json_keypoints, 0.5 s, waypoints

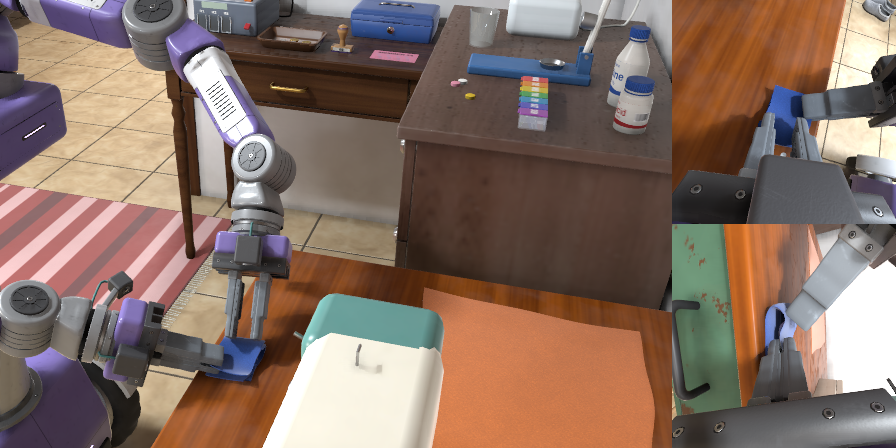R 569 -198 777, 89 32 -32, 30 11 95, 3. L 596 -155 796, 10 -70 -71, -99 -15 0, 21. Camera 872 -837 1390, -20 84 -51, 97 25 3
{"right": {"points": [461.7, -236.3, 816.3, 565.2, -199.4, 766.7, 572.0, -196.8, 788.2]}, "left": {"points": [583.1, -71.2, 880.6, 575.1, -158.2, 795.7, 616.1, -152.2, 795.8]}}

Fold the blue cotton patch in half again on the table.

{"right": {"points": [462.1, -236.3, 815.8, 565.8, -199.1, 767.3, 571.9, -196.9, 786.2]}, "left": {"points": [581.9, -69.5, 867.8, 573.5, -156.3, 782.8, 614.8, -150.3, 782.8]}}
